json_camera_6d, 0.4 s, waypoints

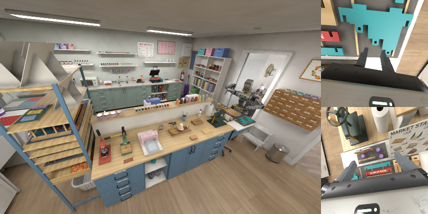R 1323 -237 2104, -46 87 18, -38 -38 85, 110. L 1544 192 2026, -3 89 46, 25 45 -86, 36. Base. Camera 1199, 5 -87 -49
{"right": {"position": [1.323, -0.237, 2.104], "rotation": [-0.803, -0.321, -0.502, -0.378, -0.377, 0.846], "gripper": 0.110}, "left": {"position": [1.544, 0.192, 2.026], "rotation": [0.968, -0.085, 0.238, 0.250, 0.449, -0.858], "gripper": 0.036}, "base": [0.000, 0.000, 0.000]}

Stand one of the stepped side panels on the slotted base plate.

{"right": {"position": [1.323, -0.237, 2.104], "rotation": [-0.803, -0.321, -0.502, -0.378, -0.377, 0.845], "gripper": 0.110}, "left": {"position": [1.549, 0.239, 2.047], "rotation": [0.918, -0.154, 0.364, 0.392, 0.470, -0.790], "gripper": 0.036}, "base": [0.000, 0.000, 0.000]}
